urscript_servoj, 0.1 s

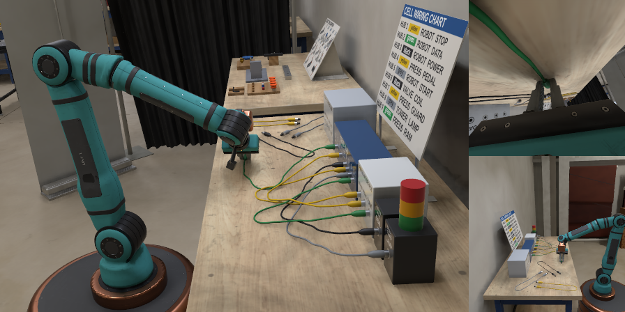R joints 5 -13 130 49 74 -112, 484 124 16, 2 72 -69, -100 4 0, 14. Base. Camera 674 -1350 608, -14 92 -37, 99 12 -8
servoj([0.0890, -0.2306, 2.2709, 0.8519, 1.2915, -1.9539])
rq_move(223)
set_base([0.000, 0.000, 0.0000])

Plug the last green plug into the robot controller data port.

servoj([0.0878, -0.2333, 2.2662, 0.8506, 1.2958, -1.9472])
rq_move(254)
set_base([0.000, 0.000, 0.0002])
